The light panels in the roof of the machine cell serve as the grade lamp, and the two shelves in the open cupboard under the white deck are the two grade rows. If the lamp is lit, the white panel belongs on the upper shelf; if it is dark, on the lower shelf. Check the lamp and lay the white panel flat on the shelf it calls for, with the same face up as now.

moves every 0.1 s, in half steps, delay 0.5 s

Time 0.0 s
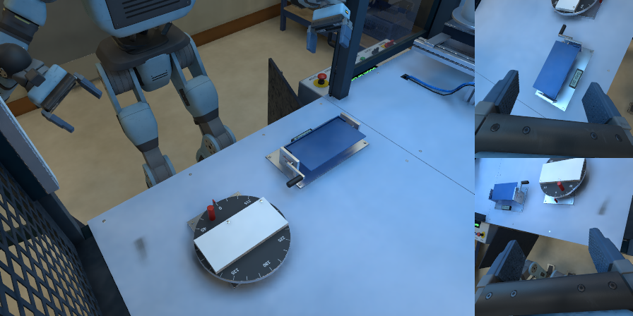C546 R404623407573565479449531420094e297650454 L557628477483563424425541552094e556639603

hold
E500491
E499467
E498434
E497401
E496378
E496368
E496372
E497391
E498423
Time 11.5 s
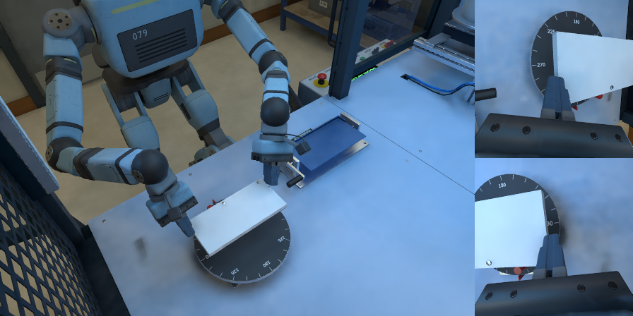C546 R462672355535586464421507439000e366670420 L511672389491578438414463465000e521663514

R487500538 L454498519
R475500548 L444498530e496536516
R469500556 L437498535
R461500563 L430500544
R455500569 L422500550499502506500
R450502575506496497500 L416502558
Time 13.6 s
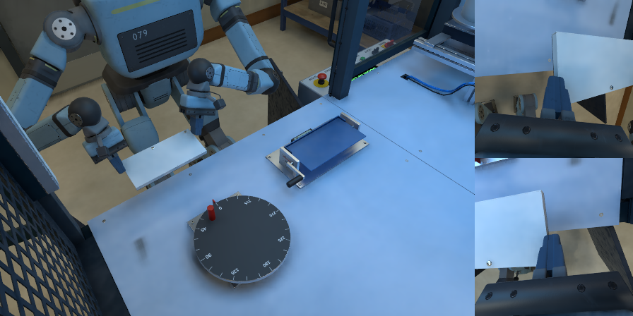C546 R407673408527593476421507439000e307676434 L456674442484584449418460459000e516691530

R478588547512500499500 L450588526503502508500
R487596538512500502500 L460596515503502511500
R496600529512500502500 L470600505505500512500
R504602522515500501500 L478602500505500512500
R509602518515502501500 L482604495505500512500
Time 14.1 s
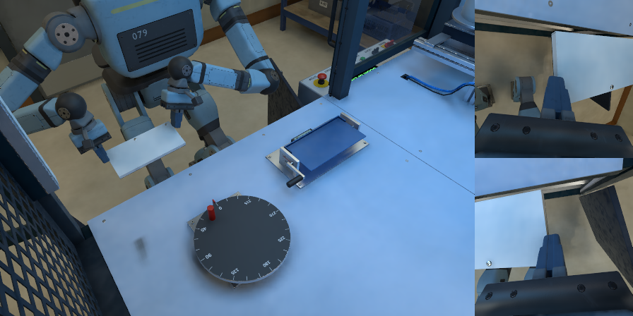C546 R388686427523596481421507439000e279665449 L436686462480587454420459456000e516695536

R511602517514502503500 L483604493505500512500
R512602515512500502500 L483602493505500512500
R512602515512500499500 L483600493503500511500
R512602515510502498500 L483600493501500507500
R514602516 L484600492
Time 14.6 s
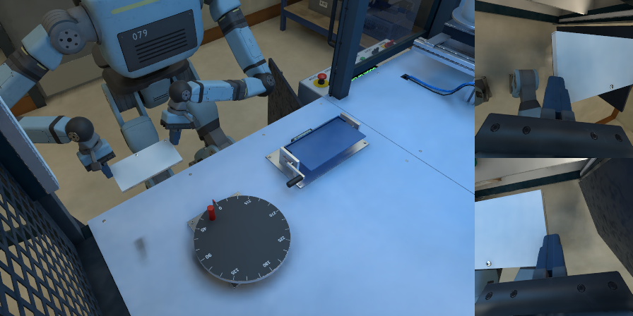C546 R383712432517598489420508440000e277671457 L431712466475589462422458454000e513705548

R515600515505500496500 L486598493497498505500
R517602511 L487598491
R522602505 L490598484
R529598497 L498594474e477508497
R540592485501500494500 L510588464492500503500
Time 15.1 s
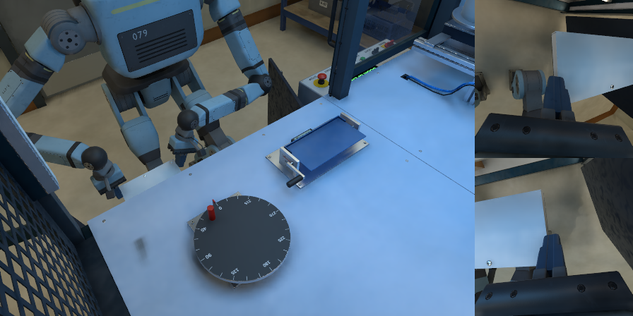C546 R382738432512599496419508441000e281681462 L431738467471590468423458452000e511710555

R551584475498500490500 L520582454491498500500
R561574462495500488500 L528570442488498498500
R568562452491500486500 L535556433484498496500
R577548443488498485500 L546544425481498493500
R582536437484498483500 L549532419478498491500
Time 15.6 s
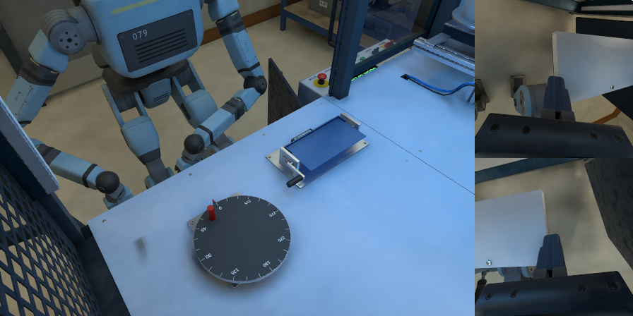C546 R384768429512599496420508441000e291696468 L434769464470590468424458451000e506714558

R586528434481498481500 L553522415474498489500
R586522434480498478500 L553516415473498486500e478484455
R582518437482498479500 L550514418475498487500e476482451
R579516440482498482500 L544512424478498491500e468480449
R572514448488498485500 L539510430481498493500e465478450
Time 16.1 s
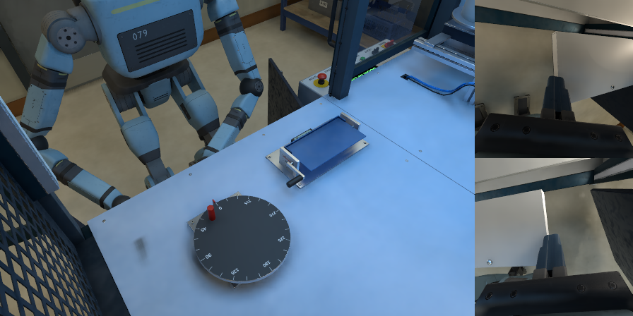C546 R399786414520597487421508439000e310707466 L448787449477588459421458455000e501712550

R565512457490498488500 L531508437485498494500
R556512466494498490500 L522506444
R550512474497498492500 L515508454493500501500
R539516486 L505512464
R526520498 L494514477
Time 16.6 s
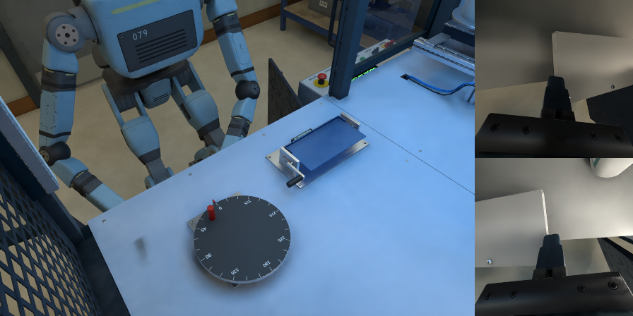C546 R415792395532590471423508437000e325711463 L464793431488582444416461461000e498708541

R520518506 L488508485495500502500
R518510509 L483502489
R517504511
L481498493
hold
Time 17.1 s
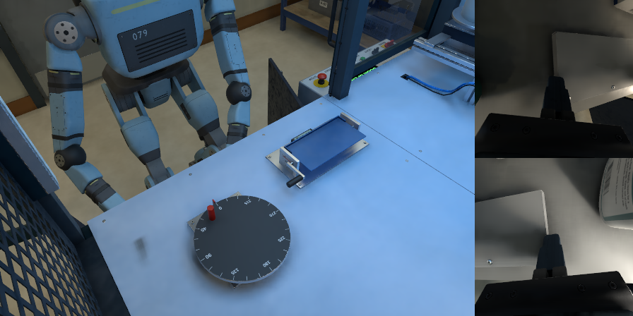C546 R426797384537587466423507436000e341712458 L474798420492579439415462463000e486700526

hold
R506498501 L492498503
R495498497 L501498512
R486492506 L494492520
R476484519 L486486527
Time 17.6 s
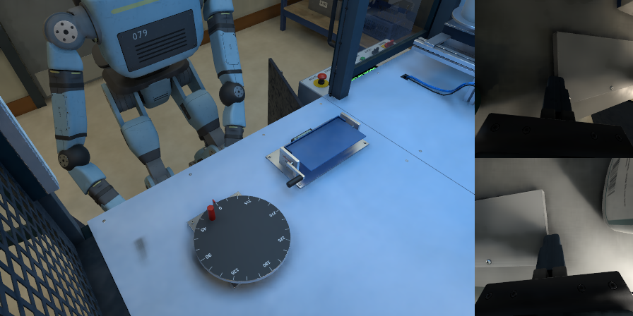C546 R426799384537586466423507436000e342712458 L475799419493578438415462463000e483699525

R472476537503498499500 L474478536501502503500
R466470552507498499540 L464472547503502508540
R462462568518496500540 L453460555504504518540
R462456577527492500540 L445452562507508526540
R468458571527492500540 L448456556507508526540
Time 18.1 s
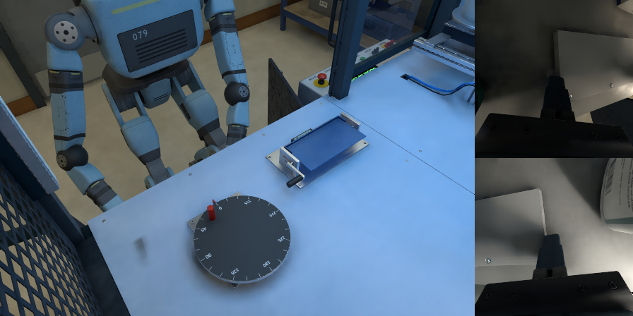C546 R424798385538586467424509436000e337712459 L473798422492577437415461464000e491704532

R473466560522494500540 L458464546505506521540
R480476546514496498537 L469474533504504513540
R486482531507498499500 L477482522503504508529
R493490517 L487490511501502503500
hold
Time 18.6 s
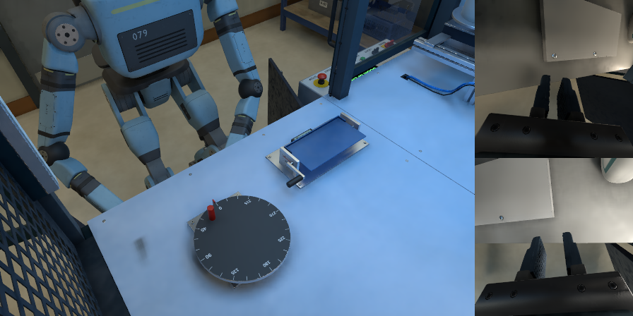C546 R415789400539589478426517435038e321709462 L463789435481578440419453465026e503710547

L500500500
hold
hold
hold
hold
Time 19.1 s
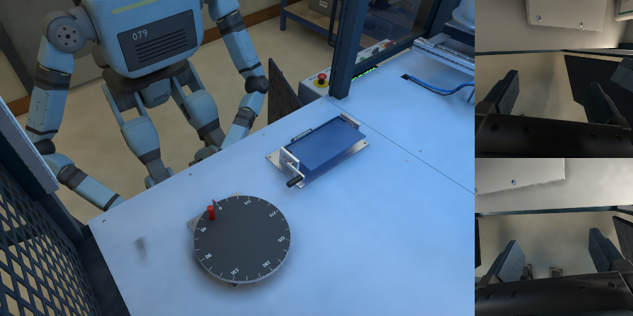C546 R410782411540591490428524435094e311706463 L455782443470577443424445466094e508711554

hold
hold
hold
hold
hold
